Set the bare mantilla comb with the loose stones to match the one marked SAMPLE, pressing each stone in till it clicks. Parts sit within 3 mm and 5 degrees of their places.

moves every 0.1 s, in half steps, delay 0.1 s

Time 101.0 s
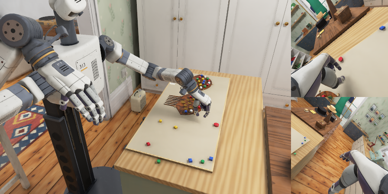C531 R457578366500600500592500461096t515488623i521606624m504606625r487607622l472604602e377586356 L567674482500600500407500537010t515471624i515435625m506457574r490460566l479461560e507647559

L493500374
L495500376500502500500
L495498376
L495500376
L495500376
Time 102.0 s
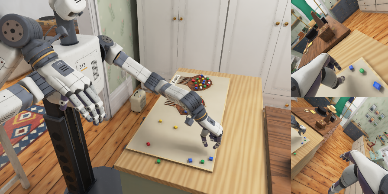C531 R457578366500600500592500461096t515488623i521606624m504606625r487607622l472604602e377586356 L565674426500600501408499539010t515471624i515435625m506457574r490460566l479461560e508638510

L499514474e501484482
L502514490e504490498
Le502498504
hold
hold
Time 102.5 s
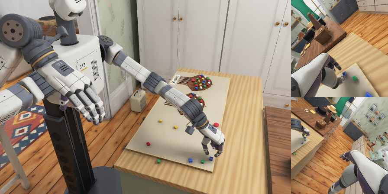C531 R457578366500600500592500462096t515488623i521606624m504606625r487607622l472604602e377586356 L565677422500600500408500539010t515471624i515435625m506457574r490460566l479461560e508635507

hold
L500512500500504500500
L500524500500506500500
L500530502
L500524500t500496500i500505500
L500516500
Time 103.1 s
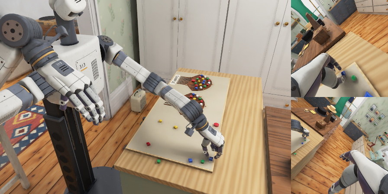C531 R457578366500600500592500461096t515488623i521606624m504606625r487607622l472604602e377586356 L565681422500600500409500541010t515471624i515435625m506457574r490460566l479461560e507637508

Lt500496500i501506500
L500502500t500496500i501506500
Lt500499500i500503499
L500502500t501494498i501507497m500500499r500499499l500500499
Lt501488496i502512495m501500497r500500497l501500497
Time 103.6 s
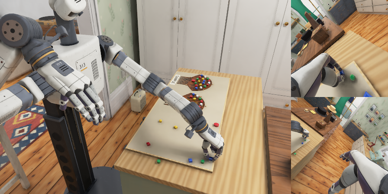C531 R457578366500600500592500461096t515488623i521606624m504606625r487607622l472604602e377586356 L565682422500600500409500541004t515468624i516441625m506457574r490460566l479461560e507637508

Lt501486495i502513495
L500492500t501486496m500500497r500500497l501499497
L500480500m500500497r500500497l501500497
L500466510t502487496m500500497r500500497l500500498
L501462526m500500497r500500497l500500498
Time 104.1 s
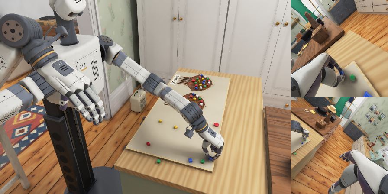C531 R457578366500600500592500461096t515488623i521606624m504606625r487607622l472604602e377586356 L564679422500600500409500541002t515467624i516442625m507456569r490460561l479461555e508637508

L502466550
L503476574m500500497r500499497l500499498
L506484596e520520593
L506494608m500500497l500499498
L507498616
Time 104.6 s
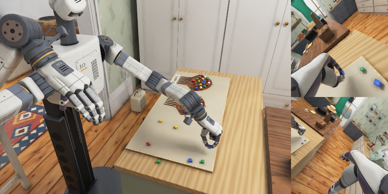C531 R457578366500600500592500462096t515488623i521606624m504606625r487607622l472604602e377586356 L565674437501600500409501541002t515467624i516442625m507456565r490459557l479460552e512640526

L505502618m500499498r500499499l500499499
L505500616500498502500
L505500616
L505500616r499498499e490500606
L507500618
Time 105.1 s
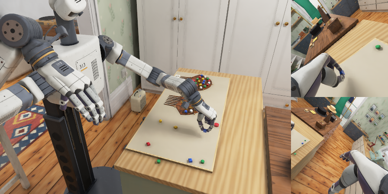C531 R457578366500600500592500461096t515488623i521606624m504606625r487607622l472604602e377586356 L566674464500600500409500541003t515467624i516442625m507455563r490458556l478459551e511644551

L507500616
L505500616
L505500614500498500500
L505500616
L505500618
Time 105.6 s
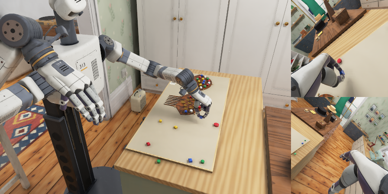C531 R457578366500600500592500461096t515488623i521606624m504606625r487607622l472604602e377586356 L568674491500600500408500540003t515467624i516442625m507455563r490457556l478458551e505642575

L505500618
L507500616e464458594
L507500614
L506502608
L504506600
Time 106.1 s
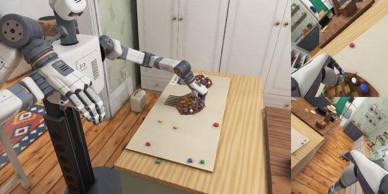C531 R457578366500600500592500461096t515488623i521606624m504606625r487607622l472604602e377586356 L569674518500600500408500540003t515467624i516442625m507455563r490457556l478458551e496633596

L503512580500498500500
L502520560
L501524536
L501522518
L500516504
